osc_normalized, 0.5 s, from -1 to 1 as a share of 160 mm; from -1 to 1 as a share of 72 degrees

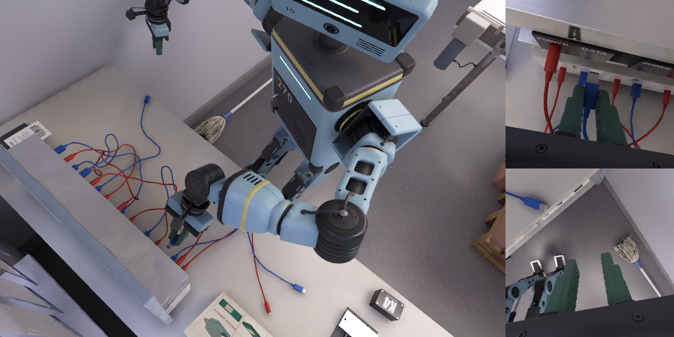R 382 -482 155, 9 0 -100, 0 -100 0, 27. L 573 233 174, 45 20 -87, 40 -91 0, 15. Base. Camera 622 493 1008, -34 -38 -86, -88 45 15

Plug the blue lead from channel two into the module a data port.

[0.000, 0.000, 0.000, 0.000, 0.000, 0.000, 0.51, 0.052, 0.059, 0.007, 0.004, -0.009, -0.007, 1.00, 0.000, 0.000, 0.000]
